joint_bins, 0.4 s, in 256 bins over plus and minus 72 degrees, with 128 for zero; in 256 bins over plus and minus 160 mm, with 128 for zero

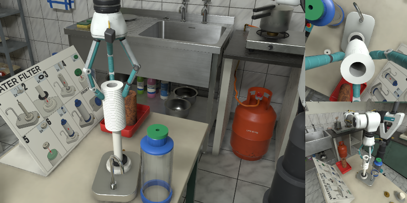R joints 93 10 -86 78 -88 96 -109, 510 98 282, 0 0 -100, 100 -6 0, 50, tips 0 -29 199, 28 17 199, -28 17 199. Torso joints 485. Camera 229 685 618, 25 -83 -49, -96 -29 0

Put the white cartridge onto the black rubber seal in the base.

127 128 127 129 127 127 128 51 128 128 128 128 128 128 128 128 128 128
